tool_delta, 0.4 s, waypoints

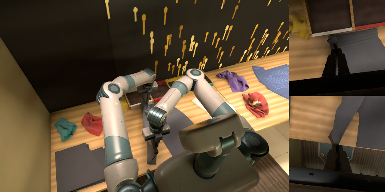R 50 895 467, 0 100 0, 94 0 34, 8. L 6 956 849, -5 99 13, 94 1 33, 7. Base. Camera 1097, -1 73 68, 100 1 0

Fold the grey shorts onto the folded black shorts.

R500500500500500500501 L500467500500500500501 B499474500
